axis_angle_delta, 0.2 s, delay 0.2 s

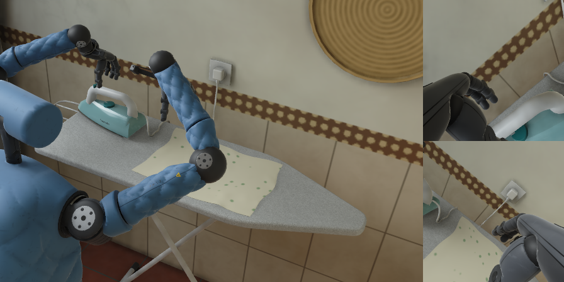R 543 -249 1130, 0 0 -100, 100 0 0, 96, tips 17 -13 122, 29 106 124, 6 107 125, -18 107 121. L 692 94 1063, 0 0 -100, -100 7 0, 61, tips 17 -8 124, 27 -85 125, 6 -86 125, -16 -86 121. Camera -645 -861 1930, 77 31 -56, 42 -91 7

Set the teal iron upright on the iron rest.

right position: 0.0 0.0 0.0; rotation: -0.57 -0.82 0.08 0.1
left position: 0.5 0.0 -3.6; rotation: 0.05 0.00 -1.00 0.5; gripper: 6.2; thumb: 0.0 0.0 0.0; index: 0.0 0.0 0.0; middle: 0.0 0.0 0.0; ring: 0.0 0.0 0.0
